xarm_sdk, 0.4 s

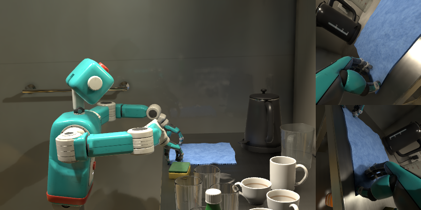R 369 136 12, 4 3 -100, 83 56 5, 27, tips 9 13 82, 14 50 83, 3 50 83, -8 50 80, -18 51 72. L 379 356 12, 5 -1 -100, -100 6 -5, 27, tips 10 -12 82, 14 -49 83, 3 -49 83, -9 -50 80, -18 -51 72. Camera 377 -1461 564, -4 98 -21, 100 3 -3
right.set_servo_cartesian([369.2, 136.5, 11.7, 177.0, -0.2, 124.0])
right.set_gripper_position(363)
right.move_thumb(9.4, 12.8, 81.8)
right.move_index(13.8, 49.6, 82.6)
right.move_middle(2.6, 49.9, 82.8)
right.move_ring(-8.2, 50.0, 80.4)
right.move_little(-18.4, 50.9, 72.2)
left.set_servo_cartesian([378.5, 355.9, 11.7, -177.0, -0.1, -93.7])
left.set_gripper_position(363)
left.move_thumb(9.5, -12.2, 81.9)
left.move_index(14.1, -49.3, 82.8)
left.move_middle(2.6, -49.1, 82.5)
left.move_ring(-8.5, -49.6, 80.3)
left.move_little(-17.8, -51.5, 71.7)

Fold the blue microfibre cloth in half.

right.set_servo_cartesian([371.2, 137.0, 9.3, 177.0, -0.1, 124.0])
right.set_gripper_position(228)
right.move_thumb(9.9, 17.2, 82.1)
right.move_index(13.8, 44.6, 82.6)
right.move_middle(2.6, 44.6, 82.7)
right.move_ring(-8.2, 45.0, 80.4)
right.move_little(-18.4, 45.9, 72.2)
left.set_servo_cartesian([379.7, 356.1, 8.9, -177.0, -0.1, -93.6])
left.set_gripper_position(230)
left.move_thumb(10.4, -17.2, 81.9)
left.move_index(14.1, -44.3, 82.8)
left.move_middle(2.6, -44.1, 82.5)
left.move_ring(-8.5, -44.6, 80.3)
left.move_little(-17.8, -45.5, 71.7)
